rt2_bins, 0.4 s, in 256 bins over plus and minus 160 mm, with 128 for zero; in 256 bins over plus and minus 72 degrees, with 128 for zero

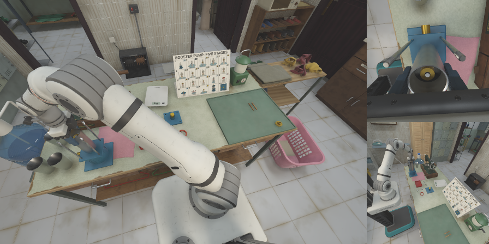R 452 496 229, 0 0 -100, 100 -4 0, 60. Base. Camera -6 129 801, 56 -17 -81, -30 -96 0

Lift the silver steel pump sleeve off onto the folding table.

0 127 127 161 128 128 128 139 128 128 128
